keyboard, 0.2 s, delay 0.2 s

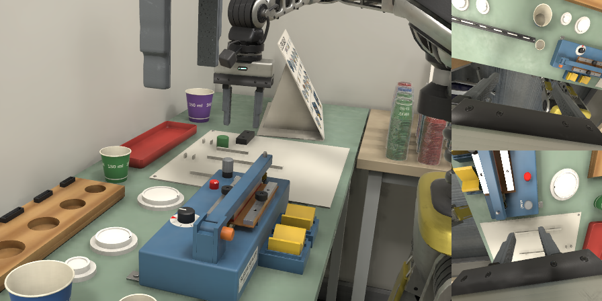R 43 276 1010, -1 100 1, -98 -1 20, 47. L -33 79 477, 0 100 0, 31 0 95, 110. Base. Camera 1261, 1 32 95, 100 -4 0

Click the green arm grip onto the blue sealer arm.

R> a4 f8 w38
